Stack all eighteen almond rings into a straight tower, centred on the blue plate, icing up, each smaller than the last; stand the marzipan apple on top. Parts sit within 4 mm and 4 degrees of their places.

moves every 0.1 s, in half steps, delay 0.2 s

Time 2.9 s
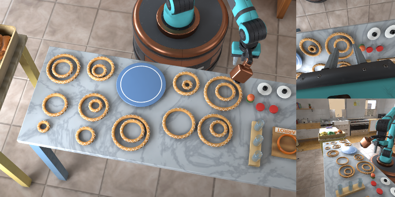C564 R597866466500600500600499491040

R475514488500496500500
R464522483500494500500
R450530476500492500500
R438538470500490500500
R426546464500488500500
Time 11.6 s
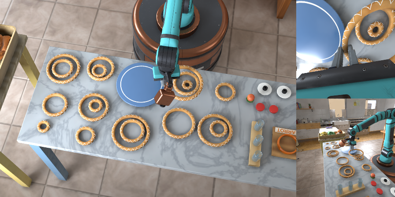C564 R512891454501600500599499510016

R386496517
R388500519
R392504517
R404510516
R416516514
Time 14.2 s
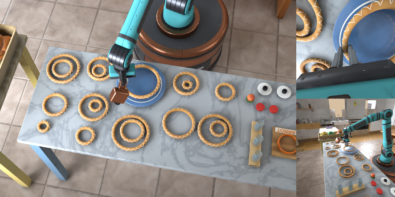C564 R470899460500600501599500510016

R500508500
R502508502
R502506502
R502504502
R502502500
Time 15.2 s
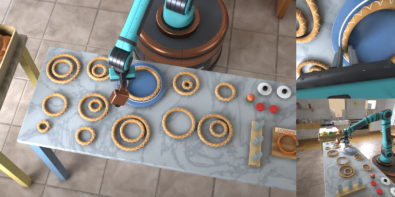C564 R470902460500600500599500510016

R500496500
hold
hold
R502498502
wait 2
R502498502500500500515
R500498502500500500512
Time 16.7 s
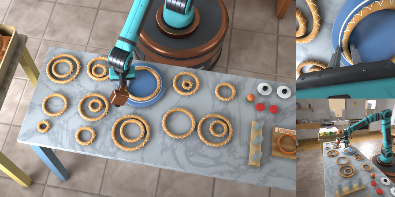C564 R470902460500600501599500510028

R503452494
R499446474
R493450449
R484468416
R480484394
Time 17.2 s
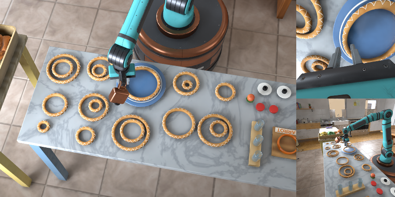C564 R470894457500600500600500510028

R478496381
R478500379
R478502381498500500500
R480502383
R478500381
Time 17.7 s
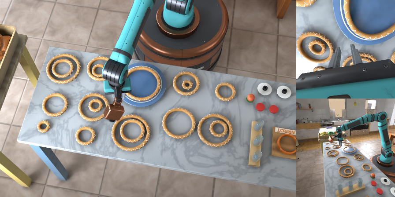C564 R464891430500600501600500510028

R478500383
R479506393
R483514410
R488526438
R494536463
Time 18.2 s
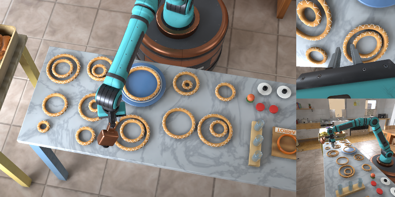C564 R460892407501600501599499510028

R499536486
R502526496
R504514500
R502506502
hold
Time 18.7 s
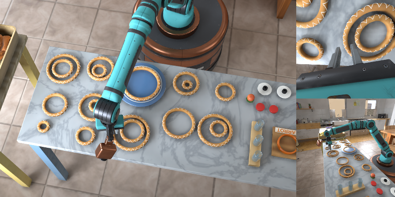C564 R459899400500600500599500510028

R500498502
hold
hold
R502502502
R502506502
R502510500
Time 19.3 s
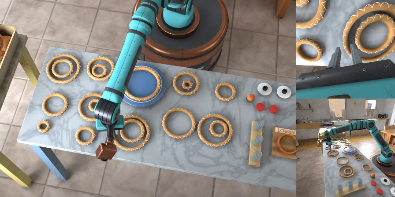C564 R459900400500600500599500510028

R502510500
R502510502
R500508502
R500508502
R500510502
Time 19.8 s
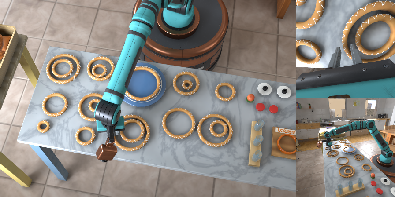C564 R459903400500600500599500510028

R502512502
R502510502
R502510502
R502510502
hold
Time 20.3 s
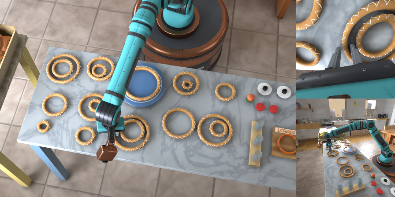C564 R459906400500600500599500510028

hold
R502502502500500500494
hold
R500502502500500500494
hold
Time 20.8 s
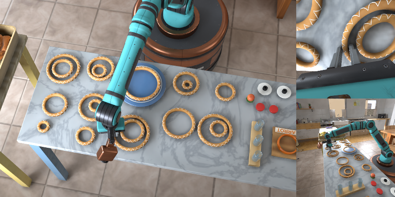C564 R459907400500600500599500510021

R500502502500500500494
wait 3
R502494500500500500495
R502482500
R502464502
R504446504
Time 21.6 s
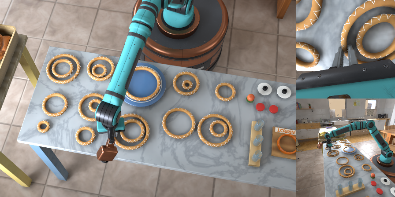C564 R459906400500600500599500510014

R503430512
R505424527
R510436559
R517456590
R521478611
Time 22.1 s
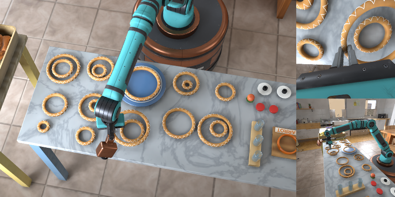C564 R460894403500600500599500510014

R523490619
R524496623
R526498625
R526496625
R526498623
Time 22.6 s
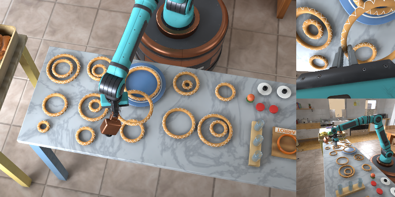C564 R464891427500600500600500510014

R525498613
R523500599
R517508576
R513518555
R507524531
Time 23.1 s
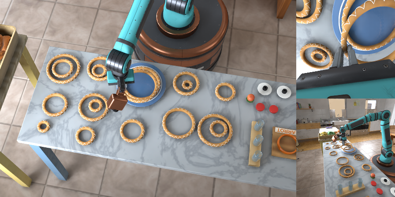C564 R470891454500600500599500510014

R505522515
hold
R502504502
hold
hold
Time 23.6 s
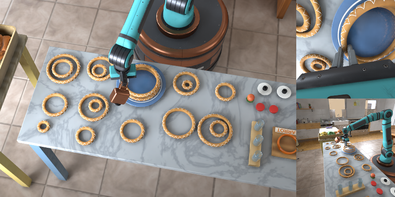C564 R471896458500600500600500510014

hold
R500498500
R500502500
R500506500
R500508500
R500508502
R500508502
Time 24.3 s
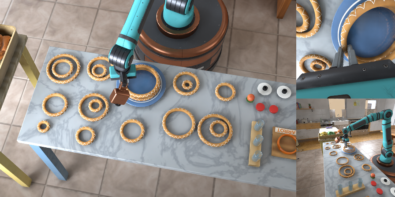C564 R471897458500600500600500510014

R500508502
hold
R500502502
R502500502
hold
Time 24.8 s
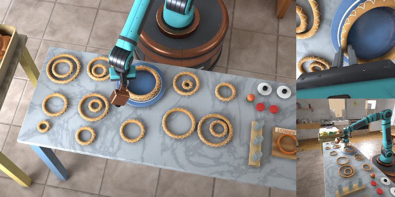C564 R470899458500600500599500510014

R502500500
hold
R500500500
hold
hold
R502498502
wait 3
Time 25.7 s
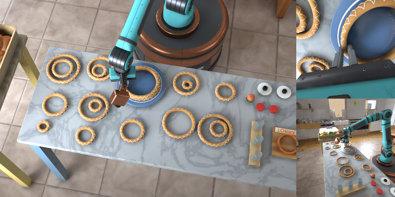C564 R471899458500600500599500510014

hold
hold
R500498502500500500515
R500498502500500500514
hold
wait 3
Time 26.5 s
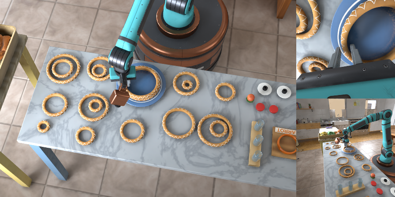C564 R470899458500600500599500510028

R502488502
R500478502
R498464504
R489454507
R470454515500502500500
R447460525500504500500
R418478536500510500500
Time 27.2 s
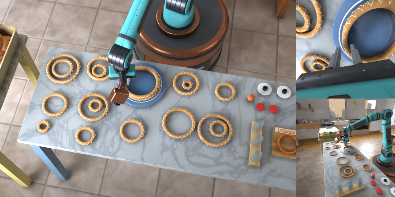C564 R469893459500600500599500510028

R402492546500514500500
R390500550500516500500
R392502551500516500500
R389500550500516502500
R390498548500516502500
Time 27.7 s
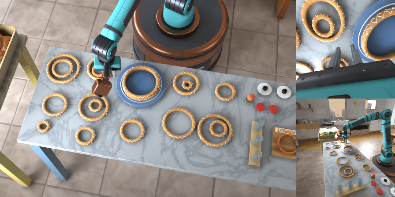C564 R447890468501600500600499500028

R389498547502516502500
R392502544502516502500
R403512542502516502500
R421522536500512502500
R447532525500508502500
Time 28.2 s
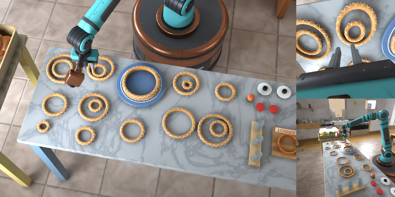C564 R425891477501600500599499489028

R470536515
R489534506
R498526502
R502514502
hold
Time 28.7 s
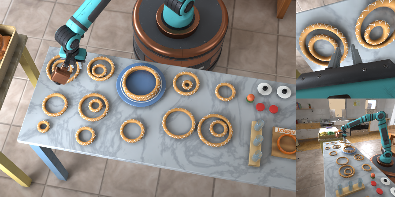C564 R415898482500600500599500484028

hold
hold
R502498500
R502502498
R503506495
R505508495
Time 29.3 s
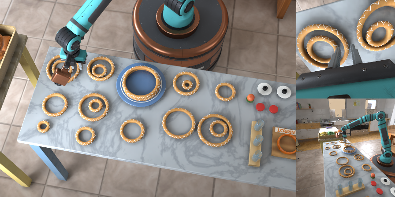C564 R415900482500600500599500484028

R505508495
R504508497
R504510499
R502512502
R502510502
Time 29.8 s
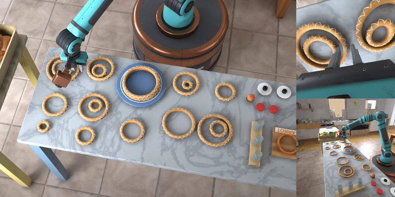C564 R416903480500600500599500484028

R500510500
R502510500
R502508502
hold
hold
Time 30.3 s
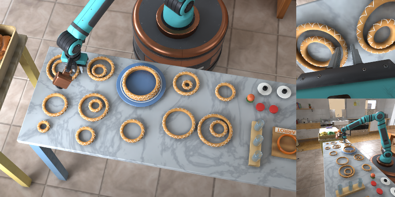C564 R416906480500600500599500484028

hold
R502496500500500500494
hold
R502498500500500500494
R502498502
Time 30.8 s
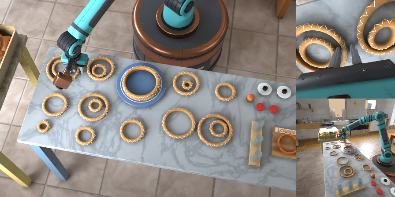C564 R416906480500600500599500484022

R502498502500500500495
hold
R502496502500500500496
hold
R502496502500500500496
R502496502500500500504
hold
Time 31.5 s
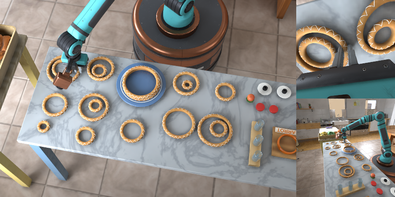C564 R416906481501600500599499484013

hold
R500490500
R502480500
R502464500
R502450500
R502434500
R510426500
R539430494
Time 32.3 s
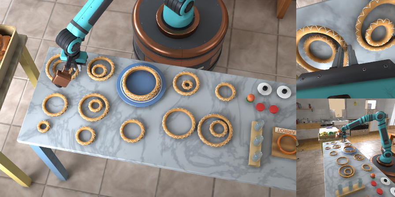C564 R416897480501600500599499484013

R575446486
R602468479
R612484476
R611494474
R611496474
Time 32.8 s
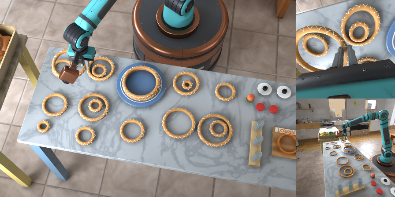C564 R433888476500600501599500484013

R611496474
R616496475
R616496475
R615498473
R613498474
